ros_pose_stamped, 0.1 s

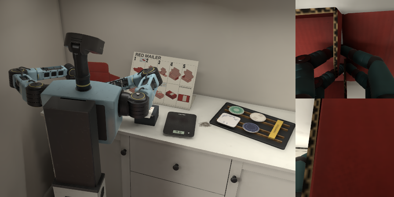R 538 41 45, 74 6 -67, -8 100 0, 47, tips 19 -23 131, 19 40 131, -19 23 131, -19 -24 131. L 498 254 16, 2 0 -100, -1 100 0, 0, tips 18 -2 126, 19 -15 128, -19 -5 129, -19 7 130. Base. Camera -1089 -471 1056, 85 14 -51, 17 -99 1
right_pose: {position: {x: 0.5384, y: 0.0408, z: 0.0450}, orientation: {x: -0.038, y: 0.912, z: 0.019, w: 0.407}}
right_gripper: {position: 0.0467}
right_thumb: {thumb_x: 0.0185, thumb_y: -0.0233, thumb_z: 0.1309}
right_index: {index_x: 0.0186, index_y: 0.0396, index_z: 0.1309}
right_middle: {middle_x: -0.0186, middle_y: 0.0228, middle_z: 0.1308}
right_ring: {ring_x: -0.0186, ring_y: -0.0243, ring_z: 0.1311}
left_pose: {position: {x: 0.4982, y: 0.2544, z: 0.0162}, orientation: {x: -0.006, y: 1.000, z: 0.000, w: 0.009}}
left_gripper: {position: 0.0000}
left_thumb: {thumb_x: 0.0180, thumb_y: -0.0015, thumb_z: 0.1263}
left_index: {index_x: 0.0186, index_y: -0.0147, index_z: 0.1280}
left_middle: {middle_x: -0.0186, middle_y: -0.0052, middle_z: 0.1291}
left_ring: {ring_x: -0.0186, ring_y: 0.0072, ring_z: 0.1297}
base: {forward: 0.0000, left: 0.0000, turn_left: 0.000}

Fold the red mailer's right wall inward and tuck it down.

right_pose: {position: {x: 0.5387, y: 0.0414, z: 0.0379}, orientation: {x: -0.039, y: 0.913, z: 0.018, w: 0.406}}
right_gripper: {position: 0.0442}
right_thumb: {thumb_x: 0.0185, thumb_y: -0.0239, thumb_z: 0.1314}
right_index: {index_x: 0.0186, index_y: 0.0370, index_z: 0.1311}
right_middle: {middle_x: -0.0186, middle_y: 0.0230, middle_z: 0.1306}
right_ring: {ring_x: -0.0186, ring_y: -0.0234, ring_z: 0.1312}
left_pose: {position: {x: 0.4962, y: 0.2551, z: 0.0055}, orientation: {x: -0.004, y: 1.000, z: 0.000, w: 0.001}}
left_thumb: {thumb_x: 0.0181, thumb_y: -0.0152, thumb_z: 0.1172}
left_index: {index_x: 0.0186, index_y: 0.0017, index_z: 0.1214}
left_middle: {middle_x: -0.0186, middle_y: 0.0231, middle_z: 0.1103}
left_ring: {ring_x: -0.0186, ring_y: -0.0235, ring_z: 0.1100}
